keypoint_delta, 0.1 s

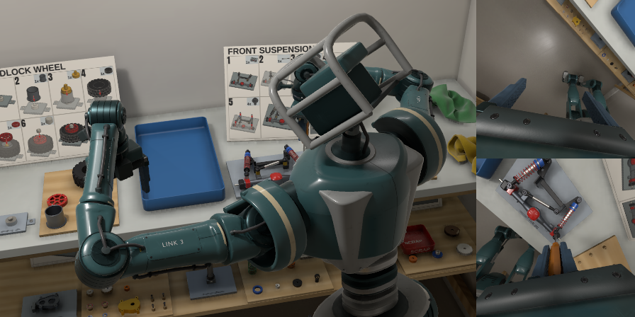R 148 1051 1588, 1 100 0, 33 0 94, 20. L -283 905 1139, 0 100 0, 79 0 62, 110. Base. Camera 1213, -2 58 81, 100 3 0

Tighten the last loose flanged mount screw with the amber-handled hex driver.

R500500500502500505499500495 L500500500 B500500500
